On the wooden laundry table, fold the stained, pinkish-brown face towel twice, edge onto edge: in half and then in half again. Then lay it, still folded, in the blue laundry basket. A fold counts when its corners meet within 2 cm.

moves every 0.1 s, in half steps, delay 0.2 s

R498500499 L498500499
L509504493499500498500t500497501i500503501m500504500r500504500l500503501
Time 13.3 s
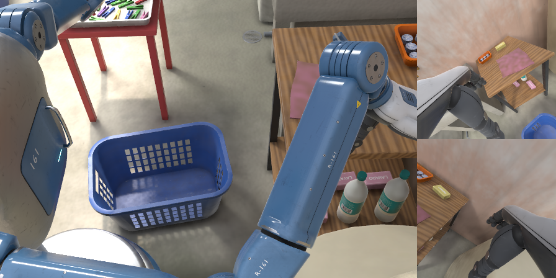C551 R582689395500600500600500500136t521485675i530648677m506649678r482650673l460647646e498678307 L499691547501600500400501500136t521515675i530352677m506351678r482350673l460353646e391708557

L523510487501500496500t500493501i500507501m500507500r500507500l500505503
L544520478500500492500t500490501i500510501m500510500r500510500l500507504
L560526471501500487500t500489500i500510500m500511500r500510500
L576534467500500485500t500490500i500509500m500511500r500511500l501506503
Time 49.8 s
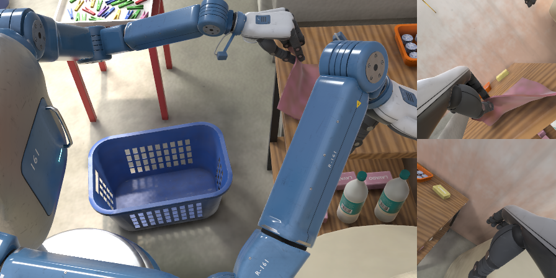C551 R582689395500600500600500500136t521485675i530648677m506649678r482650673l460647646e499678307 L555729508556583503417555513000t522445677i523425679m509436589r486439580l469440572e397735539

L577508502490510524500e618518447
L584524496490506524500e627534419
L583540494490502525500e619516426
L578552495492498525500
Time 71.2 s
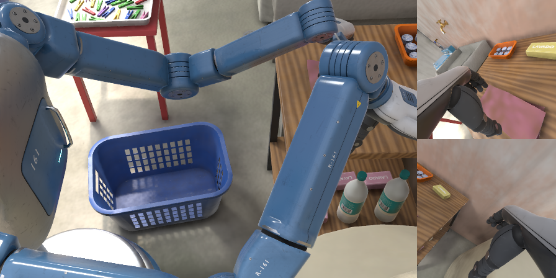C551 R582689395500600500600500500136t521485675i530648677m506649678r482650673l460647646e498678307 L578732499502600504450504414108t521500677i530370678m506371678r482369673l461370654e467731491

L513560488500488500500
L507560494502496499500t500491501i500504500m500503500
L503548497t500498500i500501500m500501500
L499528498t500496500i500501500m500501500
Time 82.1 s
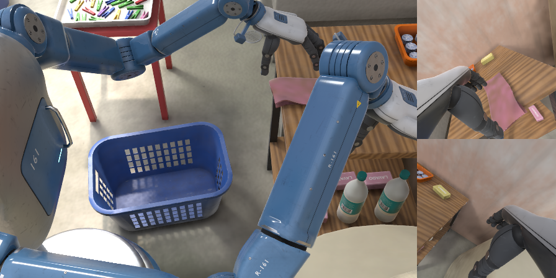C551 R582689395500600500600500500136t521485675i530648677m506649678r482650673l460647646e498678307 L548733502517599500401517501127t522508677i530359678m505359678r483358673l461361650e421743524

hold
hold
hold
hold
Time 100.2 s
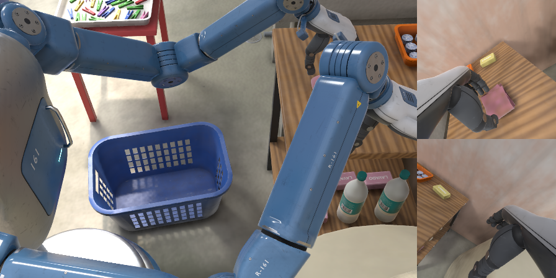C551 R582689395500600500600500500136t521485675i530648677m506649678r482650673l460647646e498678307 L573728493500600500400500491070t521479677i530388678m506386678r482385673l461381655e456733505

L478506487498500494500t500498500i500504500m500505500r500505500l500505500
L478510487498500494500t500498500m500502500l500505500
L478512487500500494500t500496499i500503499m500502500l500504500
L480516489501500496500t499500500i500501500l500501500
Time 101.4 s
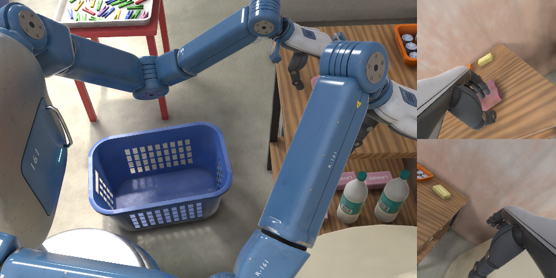C551 R582689395500600500600500500136t521485675i530648677m506649678r482650673l460647646e498678307 L562736487511599501401511490050t521469676i530398678m506398678r483397673l461395655e441746505

L490518494501500496500
L491512496
L496504499
hold
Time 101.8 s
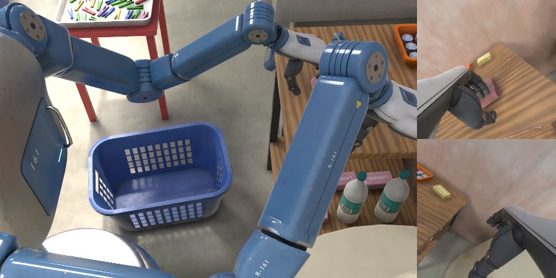C551 R582689395500600500600500500136t521485675i530648677m506649678r482650673l460647646e498678307 L560740486513599501401513490050t521469676i530398678m506397678r483397673l461395655e436749505

hold
L500506500
L500512500
L502516501
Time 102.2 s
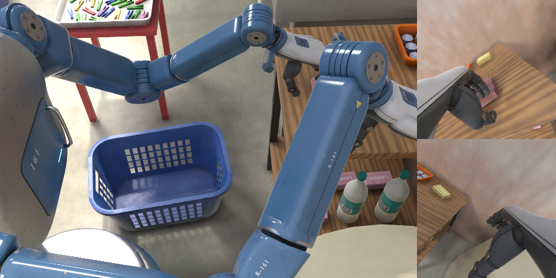C551 R582689395500600500600500500136t521485675i530648677m506649678r482650673l460647646e498678307 L560741486513599501401513490050t521469676i530398678m506398678r483397673l461395655e435749505

L507514502
L509512504
L509510504
L509508504
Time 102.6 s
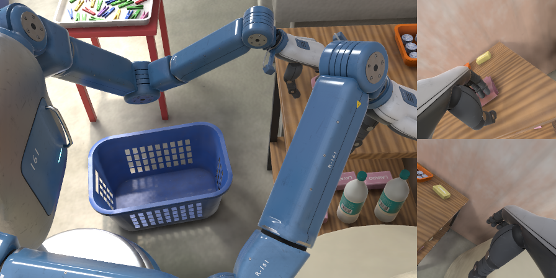C551 R582689395500600500600500500136t521485675i530648677m506649678r482650673l460647646e498678307 L561743487513599501401513490050t521469676i530398678m506397678r483397673l461395655e434750505

L509508504
L512508505
L512508505
hold
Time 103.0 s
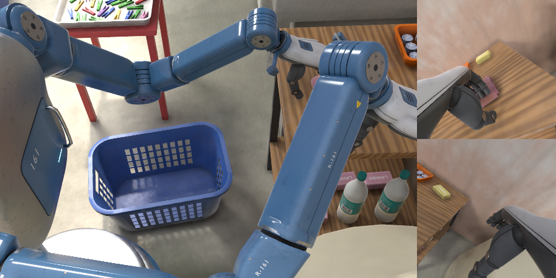C551 R582689395500600500600500500136t521485675i530648677m506649678r482650673l460647646e498678307 L564745488513599501401513491050t521469676i530398678m506398678r483397673l461395655e435749504

hold
hold
hold
hold
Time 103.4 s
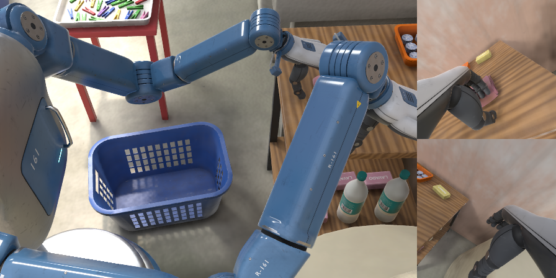C551 R582689395500600500600500500136t521485675i530648677m506649678r482650673l460647646e498678307 L565746489513599501401513491050t521469676i530398678m506398678r483397673l461395655e436749504

L499504498
L491504498
L475504501
L459502501500502500500
L446504500500504500500
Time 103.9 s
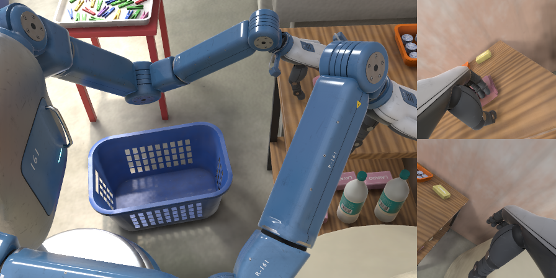C551 R582689395500600500600500500136t521485675i530648677m506649678r482650673l460647646e498678307 L564746489514599501401514490051t521469676i530397678m506398678r483397673l461395655e435750504

L440506500501506502500
L436508501499506502500
L437506503499506502500m500501500
L436508501499506502500
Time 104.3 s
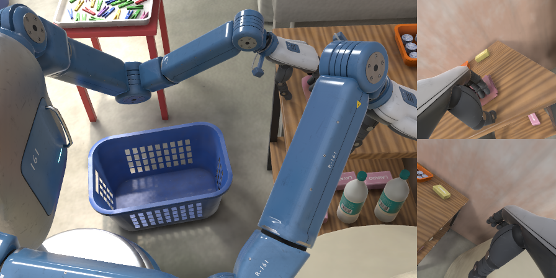C551 R582689395500600500600500500136t521485675i530648677m506649678r482650673l460647646e498678307 L554747489514599501401514493051t521469676i530397678m506397678r483397673l461395655e427752507

L438508500
L438508500501506504500i500502500m499501501
L442508501
L449510502499504504500i499504500
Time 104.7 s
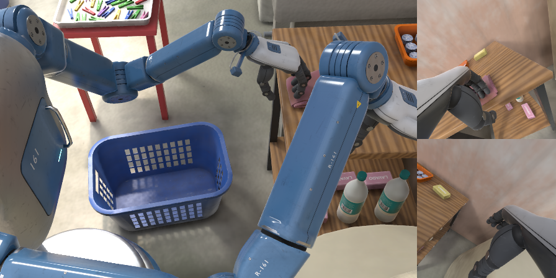C551 R582689395500600500600500500136t521485675i530648677m506649678r482650673l460647646e498678307 L542747489515599500401515496051t521469676i530396678m506398678r483397673l461395655e416754510

L465508499499504504500
L481508499
Li500505499
Lm501500499
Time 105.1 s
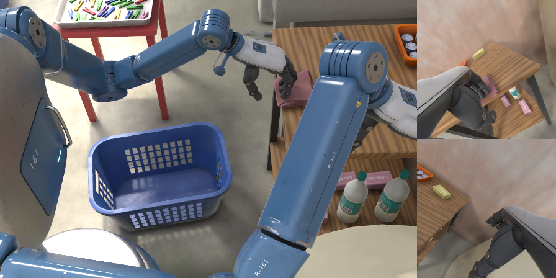C551 R582689395500600500600500500136t521485675i530648677m506649678r482650673l460647646e498678307 L533748489515599500401515500051t521469676i529396679m505398679r482397673l461395655e407755513

Li501505499
Lr499500499
L498500499500500500500
L498494499500500494500
L498488499500498485500m500499501
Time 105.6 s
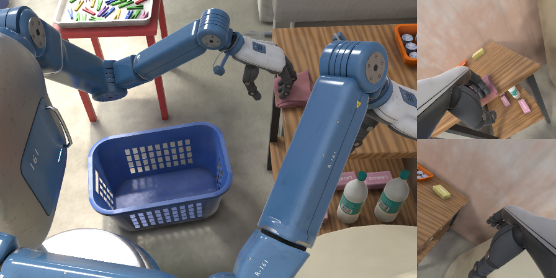C551 R582689395500600500600500500136t521485675i530648677m506649678r482650673l460647646e498678307 L533748489515599500401515500050t521469676i530398678m506399677r482397672l461395655e407755513

L496490499499498475500i500502500r500500501
L493494498499498467500r501500501
R498500499 L491504498500500463500i500498501
L489508499502500462500i500497500
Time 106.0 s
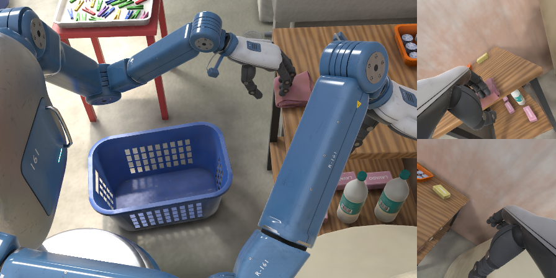C551 R582689395500600500600500500136t521485675i530648677m506649678r482650673l460647646e498678307 L533745489527596500404527499049t521469676i530401678m506398678r482397672l461395655e401757512

L489514499502500462500
L491514498500500461500
L492516500500498461500i500499500
L494516500500498461500
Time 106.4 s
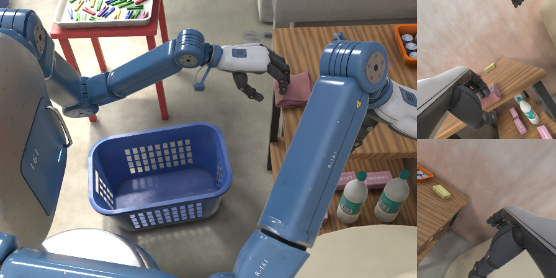C551 R582689395500600500600500500136t521485675i530648677m506649678r482650673l460647646e498678307 L533746489551586500414551499050t521469676i530399678m506398678r483397673l461395655e383763504

L496518499502498460500
L498518499502500460500
L498518499500500463500
L498518501500500463500
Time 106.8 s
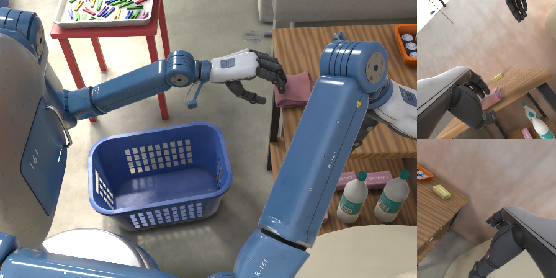C551 R582689395500600500600500500136t521485675i530648677m506649678r482650673l460647646e498678308 L533748489572570501430572499050t521469676i530398678m506398678r483397673l461395655e367766494

L500518500500500463500
L499518498501500466500
L499514498500500477500
L499508498499500488500
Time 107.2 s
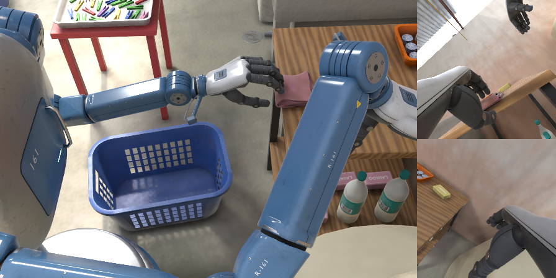C551 R582689395500600500600500500136t521485675i530648677m506649678r482650673l460647646e498678308 L534750489587549501451587500050t521469676i530398678m506398678r483397673l461395655e359766490

hold
hold
L502500499501500502500
L508500500500498508500
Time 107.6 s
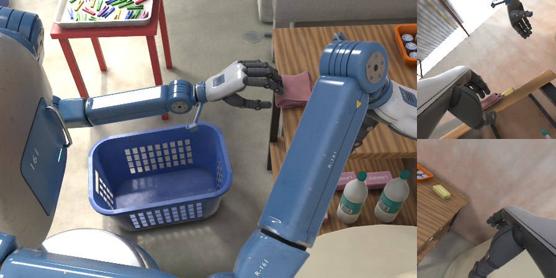C551 R582689395500600500600500500136t521485675i530648677m506649678r482650673l460647646e498678308 L535751489591542501458591499050t521469676i530398678m506398678r483397673l461395655e358766489

L515502500501498512500
L516506498
L512512499
L510516499
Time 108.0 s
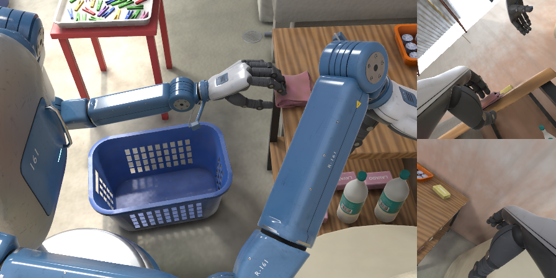C551 R582689395500600500600500500136t521485675i530648677m506649678r482650673l460647646e498678308 L537752489588547502453588499050t521469676i530398678m506398678r483397673l461395655e360767488

L508516500500500500500
L504512499
hold
Lm500500499
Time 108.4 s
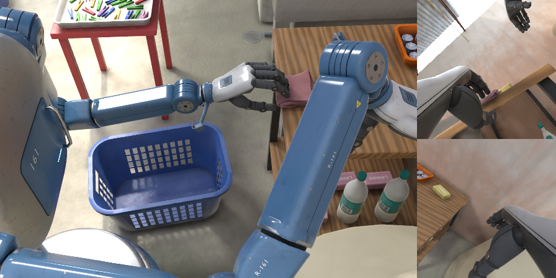C551 R582689395500600500600500500136t521485675i530648677m506649678r482650673l460647646e498678308 L539754489588547502453588499050t521469676i530398678m506398678r483397673l461395655e362768488

hold
Lt500499500i500501500m500503499r500502500l500502500
L498502499500500500500t500496500i500504500m500505500r500505500l500505500
L496500499499500498500r500505500l500505500
L494500500500500494500t500496500i500505500m500505500r500506500l500505500
L492500500500500494500t500497500i500505500m500506500r500506500l500505500
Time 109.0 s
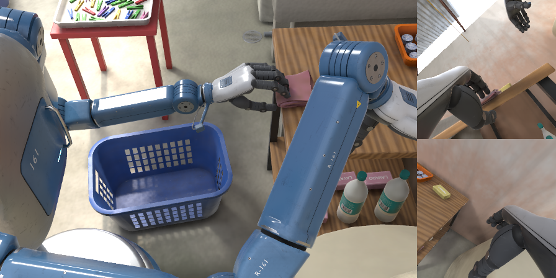C551 R582689395500600500600500500136t521485675i530648677m506649678r482650673l460647646e498678308 L539754489588547502453588499047t521467676i530398678m506399678r482400673l461398655e362768488

L491500498500500494500t500497500i500505500r500506500l500505500
L491500498500500494500t500497501i500506500m500506500r500506499l500505500
L494500500500500494500t500497500i500506499m500506499r500507499l500505500
L494498500500500494500t500496500i500507499m500507499r500507499l500505500
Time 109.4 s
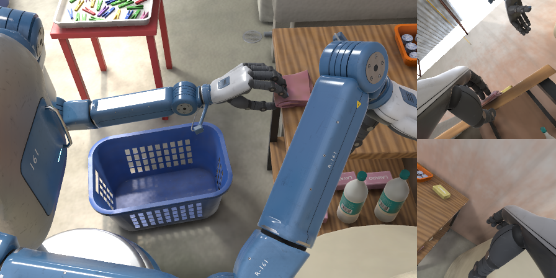C551 R582689395500600500600500500136t521485675i530648677m506649678r482650673l460647646e498678307 L538753489591542502458591500039t521463676i530402678m506404679r482405673l460404655e361767488

L496498499t500495500i500507500m500507500l501505500
L498496499m500506500r500505500l501505500
L500494500t500496500i500506500m500506500r500505500l500505500
L498494501t500495500i500508499m500507499r500505500l500505500
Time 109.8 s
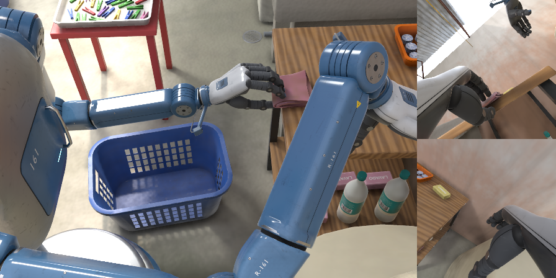C551 R582689395500600500600500500136t521485675i530648677m506649678r482650673l460647646e498678308 L537753489592539502461592500028t522458677i530408679m506410679r482411673l461411655e360767488

L498494501t500495500i500507499m500507499r500506500l500505500
L498494501t500494500i500507500m500507499r500506500l500505500
L500494500t500493500i499507500m500507499r500507499l500505500
L499494498t500497499i499508499m500507499r500507499l500505500
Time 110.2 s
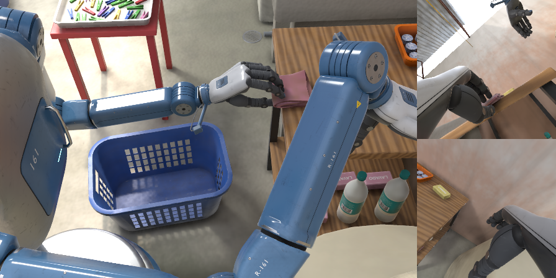C551 R582689395500600500600500500136t521485675i530648677m506649678r482650673l460647646e498678308 L537751489592539502461592500019t522455677i530414679m506415679r482416674l461417655e360767488

L498496499i500510499m500508499r500507499l500505500
Li500506499m500508499r500507499l500505500
Li500503499m500508499r501507499l500505500
Lt500494499i499506498m500503498r501507499
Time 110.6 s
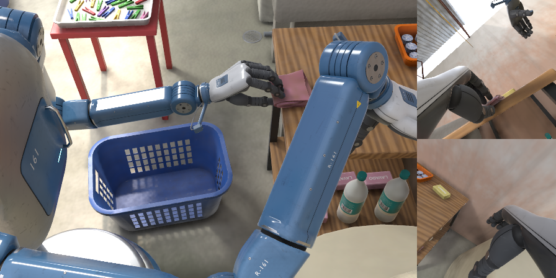C551 R582689395500600500600500500136t521485675i530648677m506649678r482650673l460647646e498678308 L537750489592539502461592500015t522456678i530419680m505421679r482422673l460423655e361767488

Lt501484496i499511497m501505497
Lt502474493i499516495m501508496r501505498
Lt502468489i499519493m501510495r501506497
Lt502471490
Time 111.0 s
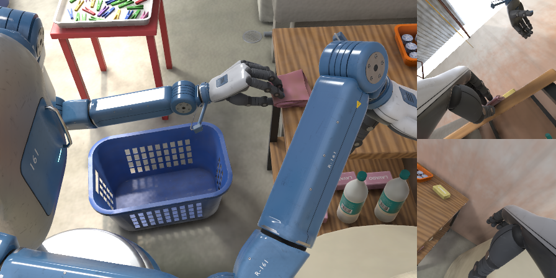C551 R582689395500600500600500500136t521485675i530648677m506649678r482650673l460647646e498678308 L537750489592539502461592500012t522455677i530421679m505422679r482426674l460428655e360767488

Li498519493m501510495
hold
R498494499 L498502501499500502500
R498478499e505468495 L498492501498500509500t502473491i499520493
R498456499e506448490 L498478501497500518500
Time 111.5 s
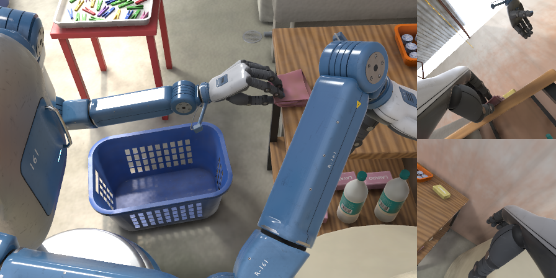C551 R582689395500600500600500500136t521485675i530648677m506649678r482650673l460647646e498678308 L537750489592539502461592500007t522450676i530421680m506422679r482426674l460428655e361767488

R499434498e508436500 L496462499497500528500m500511496
R498420501e507426502 L487452499499500534500i498520492m500511495
R496414501e504420499 L471450508497500536500t501473490
R495410497e502422501 L450456514498498538500m501511495e507494519
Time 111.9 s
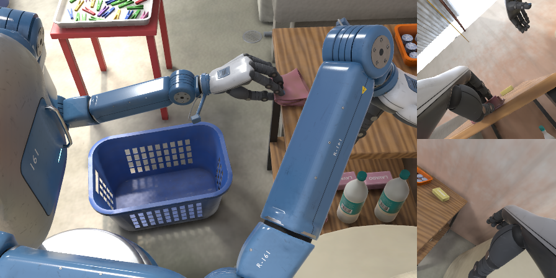C551 R582680395500600500600500500136t521485675i530648677m506649678r482650673l460647646e499670306 L537745489586551501449586499005t523449676i531422680m505424679r482429672l460428655e362767489

R495410497e499418502 L422468526498498538500e481478545
R498410499e495420505 L403484533500498537500
R498410499e494428510 L397498539500498537500
R496412501e494426514 L399512538500496537500
